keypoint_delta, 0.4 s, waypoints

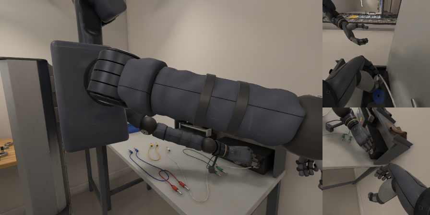R 491 320 459, 0 100 0, 9 0 100, 53, tips 15 12 124, 21 81 126, 4 81 125, -12 82 122, -27 84 109. L 417 384 659, 75 57 33, -57 31 76, 10, tips 15 -29 124, 15 -65 125, 7 -44 74, -10 -40 66, -22 -39 60. Base. Camera 432, 0 15 99, 100 2 0

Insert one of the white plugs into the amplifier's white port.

R500500500499500495500500504t500500500i500500500m500500500r500500500l500500500 L500500502506497494495503508t500492500i500505500m500500500r500500500l500500500
